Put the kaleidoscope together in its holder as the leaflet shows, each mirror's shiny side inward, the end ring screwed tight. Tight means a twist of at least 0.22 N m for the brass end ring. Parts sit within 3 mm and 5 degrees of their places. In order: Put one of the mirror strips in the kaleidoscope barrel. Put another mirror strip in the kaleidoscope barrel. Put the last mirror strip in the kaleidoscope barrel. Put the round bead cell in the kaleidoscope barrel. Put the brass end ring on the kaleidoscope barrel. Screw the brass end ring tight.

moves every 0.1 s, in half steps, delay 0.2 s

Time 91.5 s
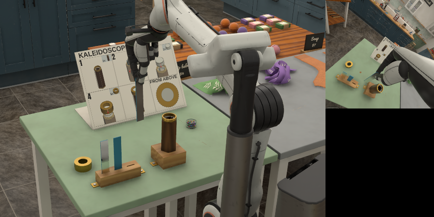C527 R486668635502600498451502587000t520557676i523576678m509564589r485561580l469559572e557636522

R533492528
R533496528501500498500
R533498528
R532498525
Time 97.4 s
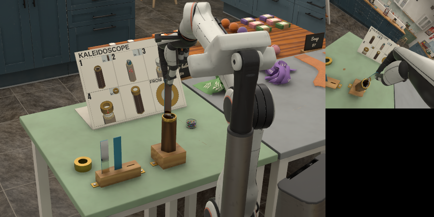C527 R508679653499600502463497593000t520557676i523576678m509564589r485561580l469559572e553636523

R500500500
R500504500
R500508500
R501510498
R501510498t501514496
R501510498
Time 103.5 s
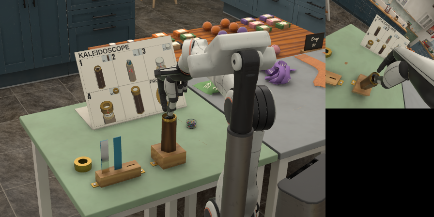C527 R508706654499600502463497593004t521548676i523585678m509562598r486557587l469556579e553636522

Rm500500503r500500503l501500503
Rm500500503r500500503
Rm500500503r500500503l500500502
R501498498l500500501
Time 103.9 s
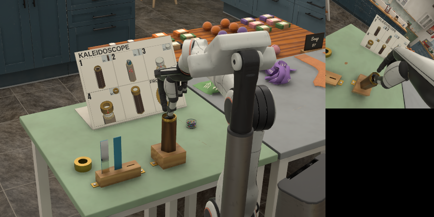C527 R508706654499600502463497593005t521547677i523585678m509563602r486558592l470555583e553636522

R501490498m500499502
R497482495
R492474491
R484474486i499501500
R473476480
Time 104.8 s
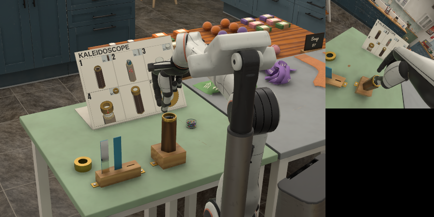C527 R502699649499600503463497593006t521547677i522586678m509562606r486558594l470555585e555637519

R460496468
R458496467
R459498465
R461500466
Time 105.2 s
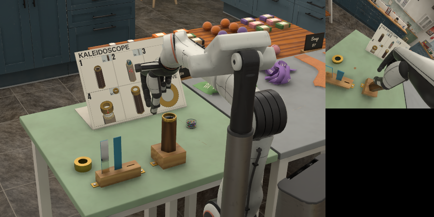C527 R493697642499600503463497593010t522544677i522588678m509562606r486558594l470555585e559637517

R461502466
R458502467
R458504467
R460504468
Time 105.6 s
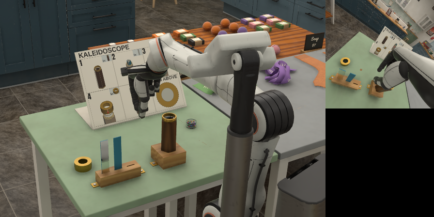C527 R484697635499600503463497593010t522544677i522588678m509562606r486558594l470555585e562638517

R463506466
R461510466
R464516469
R472528478
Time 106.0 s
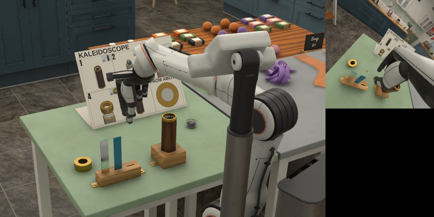C527 R475698627499600503463497593010t522544677i522588678m509562606r486558594l470555585e564638519

R482540485
R493548496
R500546500
R502542501
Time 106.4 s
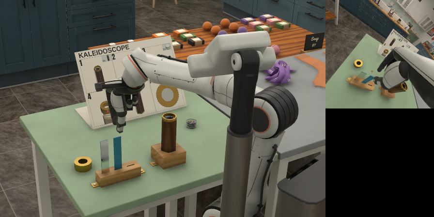C527 R468704622500600503463497593010t522544677i522588678m509562606r486558594l470555585e565637521

R502534501
R501524503
R501516503
hold
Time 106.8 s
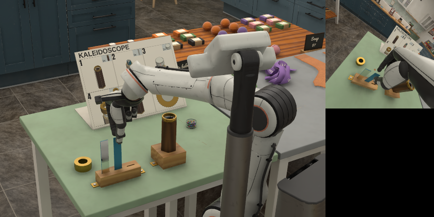C527 R468714622499600502463498593010t522544677i522588678m509562606r486558594l470555585e564637522

hold
hold
Ri501501500
Rt500505500i501495500
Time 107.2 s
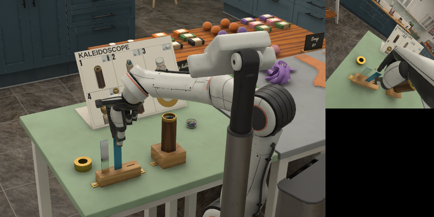C527 R468716623499600502463497593010t522544677i522588678m509562606r486558594l470555585e564637522

hold
Rt500505500i500495500
Rt500504500i500495500
Rt499504500i500495500
Rt499504500i500495500
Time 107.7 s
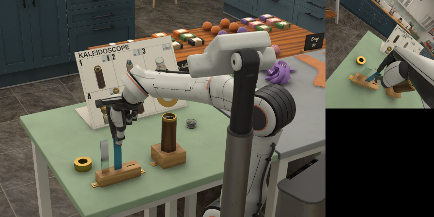C527 R468716623499600502463497593002t522549677i523583678m509562606r486558594l470555585e564637522

Rt500504500i501494500
Rt500505500i501495500
Rt500505500
Rt500502499i500496499
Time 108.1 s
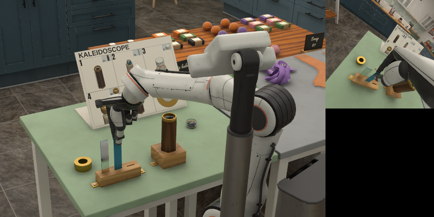C527 R468716623499600502463497593000t521554677i523577679m509562605r486558594l470555585e564637522

Rt501507497i501490496m500500497r500500497l500501498
Rt501512495i502485494m500499495r500500496l501501496
Rt502515494i503485494r500500496
R500496500t502515495m500500495r500500496l501501496
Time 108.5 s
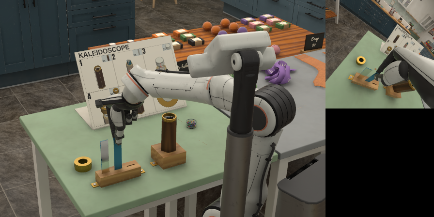C527 R468716623499600502463497593000t521555677i523574678m509562604r486558592l469556583e564637522

R500490500m500500495r500500496l501501496
R501480498m500500496r500501496
R501470498m500500496r500501496l500501497
R500462500m500500496r500501496l500501497
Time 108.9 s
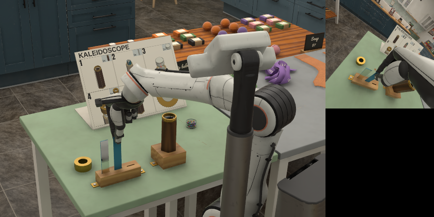C527 R468715623499600503463497593000t522555676i524574678m509562597r486558587l470557578e564637522

R502454501m500500496r500501496l500501497
R502448501m500501496r499501496l500501497
R502446501
R502446501501504498500m500502498r499502498
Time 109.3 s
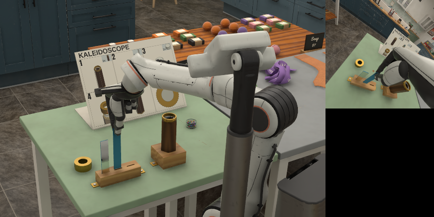C527 R468707622499600503463497593000t522556676i524574678m509562593r486559583l470558575e565637521

R502446501501514498500
R500446500500522500500
R502448501498524499500
R505448504498524499500
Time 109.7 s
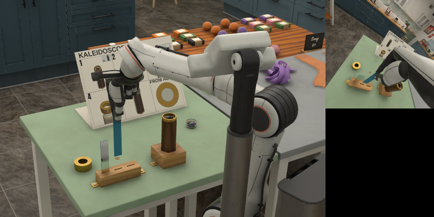C527 R469694623499600503469497595000t522556676i524574678m509564589r485560580l469559573e565637521

R509446505500526500500
R512448508501526498500
R513448511499524497500
R516450514499524497500
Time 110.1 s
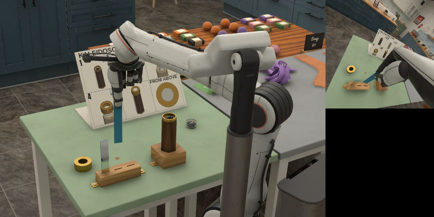C527 R470682624499600503488497599000t522556676i524574678m509564589r485560580l469559573e563637524

R524454517499526497500
R529460520498526499500
R534472524500524500500
R539480528501526498500
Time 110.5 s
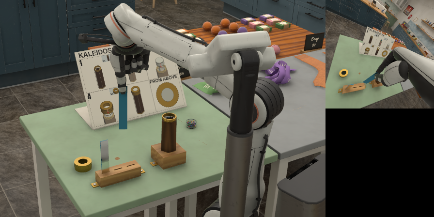C527 R475671627500600503508497600000t522556676i524574678m509564589r485560580l469559573e558636528

R542488531499526497500
R544492532499526497500
R547496530501526498500
R547500530501524498500
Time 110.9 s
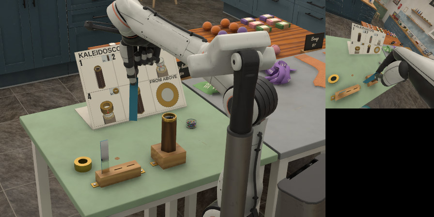C527 R484667633500600502527498596000t522556676i524574678m509564589r485560580l469559573e555635530

R545502530501524498500
R545502530501526498500
R545502530501526498500
R544504532501524498500
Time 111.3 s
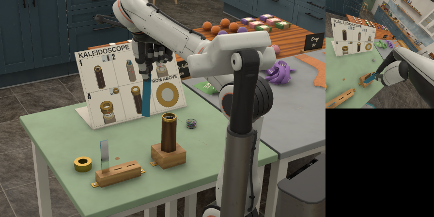C527 R494667639500600502544498590000t522556676i524574678m509564589r485560580l469559573e553635532

R547508530501522498500
R541512529501518498500
R533514522501510498500
R524512517
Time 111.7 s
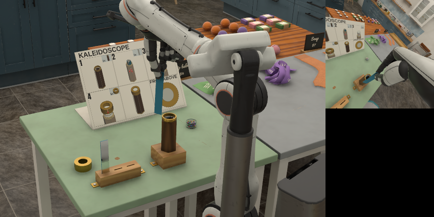C527 R504669646501600502560498580000t522556676i524574678m509564589r485560580l469559573e550635535

R517510512501500498500
R512508508
hold
hold
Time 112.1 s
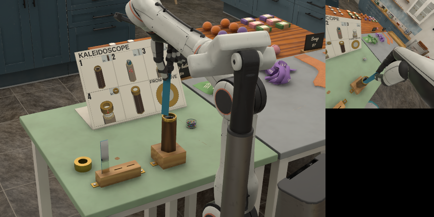C527 R509672650501600501562498579000t522556676i524574678m509564589r485560580l469559573e549635535

hold
Rt503514495i502486495r500501499l500500499
hold
R503500499501500498500
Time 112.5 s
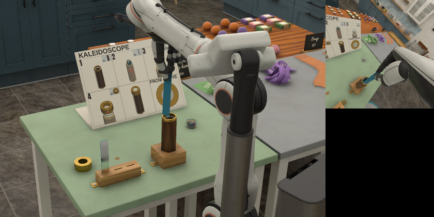C527 R509672650502600502562497579000t522556676i524574678m509564589r485560580l469559573e550635535

R503500499501502498500
R503500499501502498500
R503502499503502499500
R503504499503502497500
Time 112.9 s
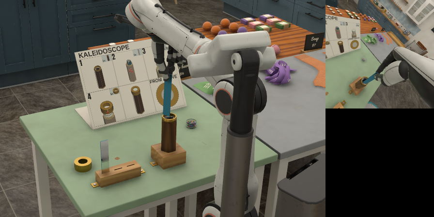C527 R509672650503600502562497578000t522556676i524574678m509564589r486561579l468559572e550635535

R503504499501502496500
R501506498501502498500
R501510498
R501510498
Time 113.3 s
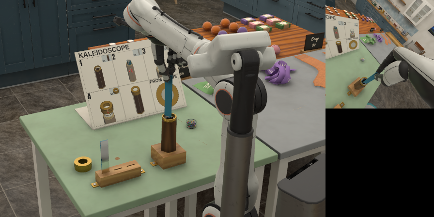C527 R510673650505600504563494577000t522556676i524574678m509564589r486561579l468559572e550635535

R500508500
R500506500
R503506499
R503504499
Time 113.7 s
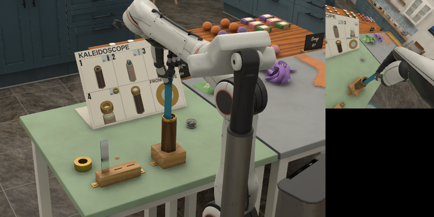C527 R510675650505600504563494577000t522556676i524574678m509564589r486561579l468559572e550635535

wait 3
R500500500
hold
R500502500
hold
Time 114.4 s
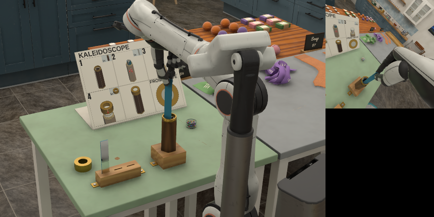C527 R510676650505600504564494577000t522556676i524574678m509564589r486561579l468559572e550635535

R502502501
R502502501
hold
R501502498
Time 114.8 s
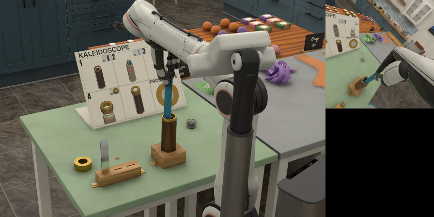C527 R510677650505600504563494577000t522556676i524574678m509564589r486561579l468559572e550635535

R501504498
R502504501
R502502501
R503504499
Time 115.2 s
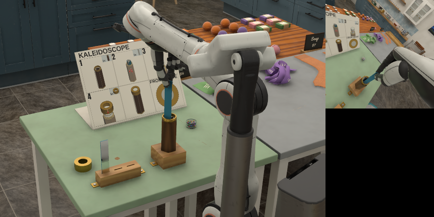C527 R510678650505600504563494577000t522556676i524574678m509564589r486561579l468559572e550635534

hold
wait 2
R500500500
R500504500
R501506498
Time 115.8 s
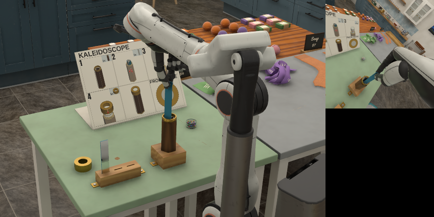C527 R510679650505600504564494577000t522556676i524574678m509564589r486561579l468559572e550635534

R501508498
R501510498
R501510498
R501510498
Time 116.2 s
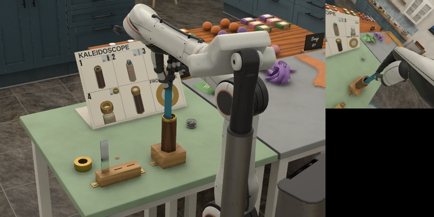C527 R510680650505600504564494577000t522556676i524574678m509564589r486561579l468559572e550635534

R502510501
R502510501
R500510500
R501510498
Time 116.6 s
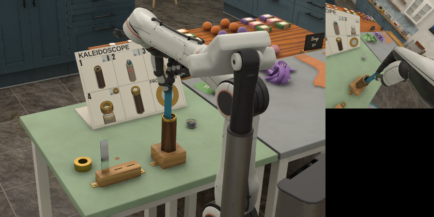C527 R510683650505600504563494577000t522556676i524574678m509564589r486561579l468559572e551635534

R503510499
R503510499
R501512498
R501510498
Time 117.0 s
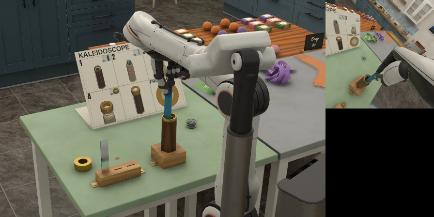C527 R510685650505600504563494577000t522556676i524574678m509564589r486561579l468559572e551635533

R500510500
R503510499
R503510499
R501508498
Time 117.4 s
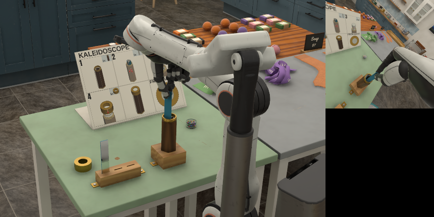C527 R510688650505600504563494577000t522556676i524574678m509564589r486561579l468559572e551635533

R500508500
R500510500
R500510500
R500510500
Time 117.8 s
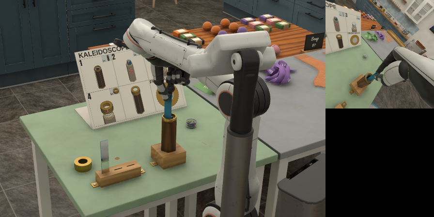C527 R510690649505600504563494577000t522556676i524574678m509564589r486561579l468559572e551635533

R502510501
R502510501
R500510500
R501510498
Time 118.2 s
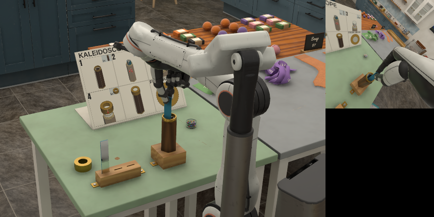C527 R510693650505600504563494577000t522556676i524574678m509564589r486561579l468559572e551635533

R501510498t504514496
R501510498
R500510500
R500510500
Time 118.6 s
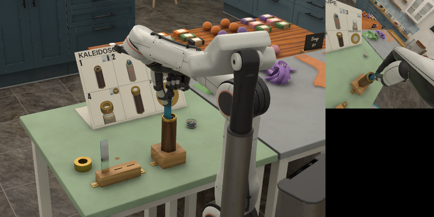C527 R510695650505600504563494577000t522555676i524574678m509564589r486561579l468559572e551635533

R501510498
R501510498
R502510501
R502510501
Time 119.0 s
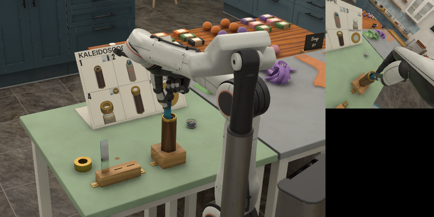C527 R509698649505600504563494577000t523556676i524574678m509564589r486561579l468559572e551635533

R500510500
R501510498
R501510498
R500510500
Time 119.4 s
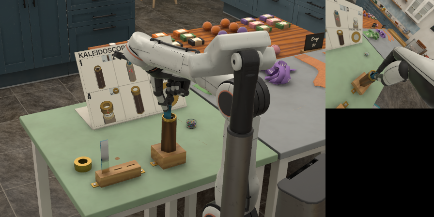C527 R509700650505600504564494577000t522556676i524574678m509564589r486561579l468559572e551635533

R502510501
R503510499
R501510498
R500510500
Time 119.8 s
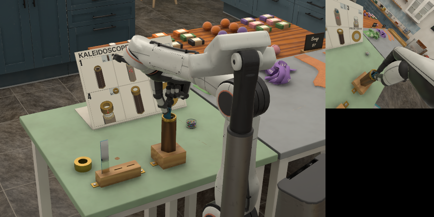C527 R509703650505600504563494577000t523556676i524574678m509564589r486561579l468559572e551635533

R500510500
R503508499
R501506498
R500502500
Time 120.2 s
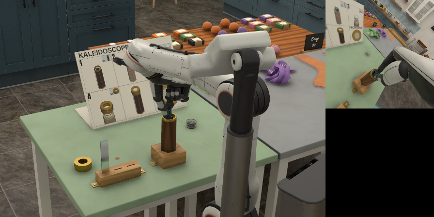C527 R509705650505600504563494577000t523556676i524574678m509564589r486561579l468559572e551635533

hold
hold
Rt502512496i501488496
Rt501505498i500495498
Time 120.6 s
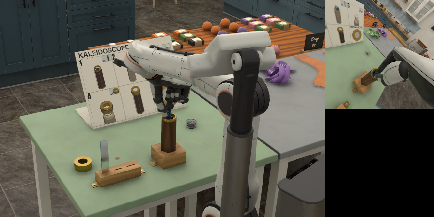C527 R509706649505600504563494577000t523556676i524574678m509564589r486561579l468559572e551635533

Rt500499500i501500500
Ri501501500
Rt500499500i500502500
Rt501498500i500502500
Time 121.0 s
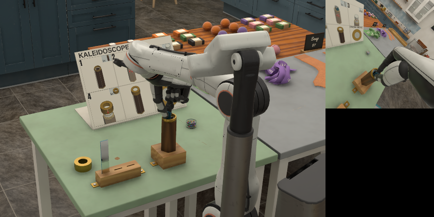C527 R509706650505600504563494577000t522554676i524575679m509564589r486561579l468559572e551635533

Rt500496500i499505500m500500501r500500501l500500501
Rt500493500i499509500m500501505r500499502l500499502
Rt499496500i498507500m500498509r500497509l501497507
Rm500499506r500498506l502496507
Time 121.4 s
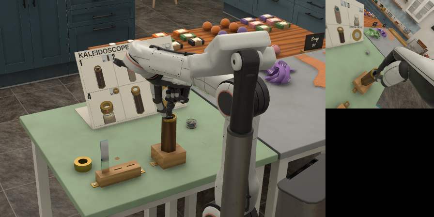C527 R509706650505600504563494577000t522551677i524579678m509564590r486561580l468559572e551635533

Rm500498508r500496506l501498507
Rm500499507r500499507l501500505
Rm500499505
Rm500500503r500500503l501500503
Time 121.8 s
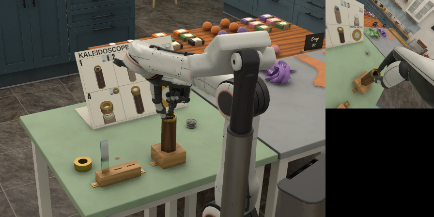C527 R509706650505600504563494577004t521548677i522585678m509562601r486557588l469555581e551635533

Rr500500502
Rr500500501
R501492498
R499482497
R490474492
